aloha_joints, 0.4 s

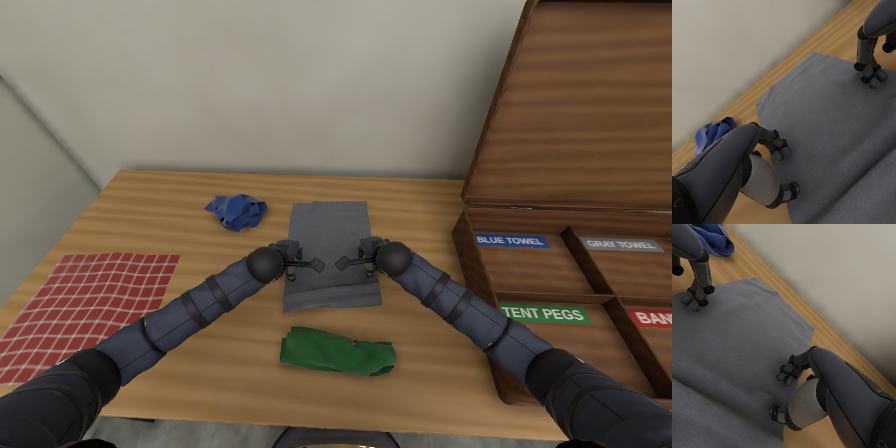R joints 25 24 -51 98 9 -68 46, 526 -84 16, 2 2 -100, 99 13 2, 32, tips 15 21 125, 23 68 126, 6 68 126, -10 40 66, -21 39 60. L joints 26 30 -54 102 9 -68 55, 517 114 16, 2 -3 -100, -100 5 -2, 37, tips 14 -19 125, 24 -71 125, 6 -70 125, -10 -40 66, -22 -39 59. Torso joints 764. Base. Head 0 50. Camera 125 0 671, 64 0 -76, 0 -100 0
[0.452, 0.525, -0.936, 1.776, 0.157, -1.183, 0.953, 0.38, 0.014, -0.019, 0.125, 0.024, -0.071, 0.125, 0.006, -0.070, 0.125, -0.010, -0.040, 0.066, -0.022, -0.039, 0.059, 0.443, 0.419, -0.882, 1.715, 0.156, -1.180, 0.809, 0.33, 0.015, 0.021, 0.125, 0.023, 0.068, 0.126, 0.006, 0.068, 0.126, -0.010, 0.040, 0.066, -0.021, 0.039, 0.060, 0.764, 0.000, 0.000, 0.000, 0.000, 0.872]

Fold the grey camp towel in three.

[0.453, 0.523, -0.936, 1.764, 0.155, -1.173, 0.951, 0.23, 0.016, -0.028, 0.124, 0.024, -0.066, 0.125, 0.006, -0.065, 0.125, -0.010, -0.040, 0.066, -0.021, -0.039, 0.059, 0.443, 0.418, -0.883, 1.703, 0.154, -1.171, 0.807, 0.15, 0.016, 0.034, 0.122, 0.023, 0.060, 0.124, 0.006, 0.061, 0.124, -0.010, 0.040, 0.064, -0.021, 0.039, 0.058, 0.763, 0.000, 0.000, 0.000, 0.000, 0.875]
